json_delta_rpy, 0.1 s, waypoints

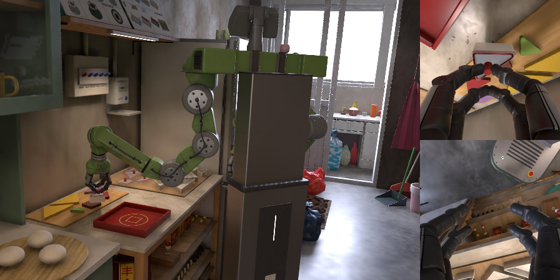R 326 -145 109, 0 0 -100, -46 89 0, 60, tips 18 -38 147, 18 37 147, -18 37 147, -18 -38 147. L 341 522 99, 36 0 -93, 0 100 0, 5, tips 18 7 145, 18 -14 145, -18 -5 145, -18 4 145. Base. Camera -1151 760 616, 88 -44 -20, -44 -90 5

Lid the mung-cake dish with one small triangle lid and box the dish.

{"right": {"position": {"x": -0.4, "y": -0.5, "z": 0.1}, "grip": 0.48, "thumb": {"thumb_x": 0.0, "thumb_y": 0.2, "thumb_z": 0.0}, "index": {"index_x": 0.0, "index_y": 0.4, "index_z": 0.0}, "middle": {"middle_x": 0.0, "middle_y": 0.4, "middle_z": 0.0}, "ring": {"ring_x": 0.0, "ring_y": -0.4, "ring_z": 0.0}}, "left": {"position": {"x": -53.0, "y": -26.8, "z": -1.9}, "rotation": {"roll": -0.4, "pitch": -0.5, "yaw": -0.4}, "grip": 0.00, "thumb": {"thumb_x": 0.0, "thumb_y": -28.1, "thumb_z": -18.1}, "index": {"index_x": 0.0, "index_y": 42.9, "index_z": -30.0}, "middle": {"middle_x": 0.0, "middle_y": 39.8, "middle_z": -31.9}, "ring": {"ring_x": 0.0, "ring_y": -38.8, "ring_z": -31.8}}, "base": {"forward": 0.3, "left": -0.2, "turn_left": -0.1}}
